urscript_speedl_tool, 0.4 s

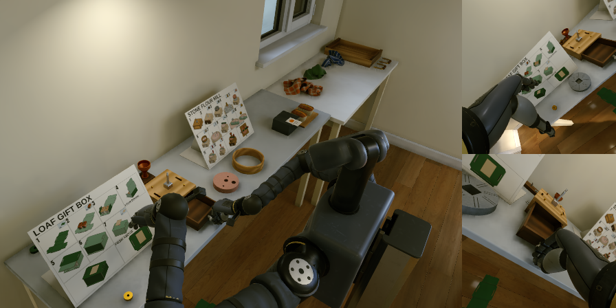R 20 1124 1006, -15 98 10, -80 -18 57, 0, tips 15 41 123, 22 51 125, 4 49 125, -12 51 122, -27 53 110. L -156 818 676, 0 100 0, 71 0 -71, 96, tips 15 12 123, 21 -106 124, 4 -106 125, -13 -107 122, -28 -104 102. Base. Camera 1954, 4 61 79, 100 -7 0

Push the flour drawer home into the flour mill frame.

speedl(in_tool([0.001, 0.104, 0.020, 0.00, 0.00, 0.00]), a=5) # right
rq_move(255) # right
set_thumb([0.000, 0.000, 0.000]) # right
set_index([0.000, 0.000, 0.000]) # right
set_middle([0.000, 0.000, 0.000]) # right
set_ring([0.000, 0.000, 0.000]) # right
set_little([0.000, 0.000, 0.000]) # right
speedl(in_tool([0.000, 0.000, 0.000, 0.00, 0.00, 0.00]), a=5) # left
rq_move(0) # left
set_thumb([0.000, 0.000, 0.000]) # left
set_index([0.000, 0.000, 0.000]) # left
set_middle([0.000, 0.000, 0.000]) # left
set_ring([0.000, 0.000, 0.000]) # left
set_little([0.000, 0.000, 0.000]) # left
set_base([0.000, 0.000, 0.000])
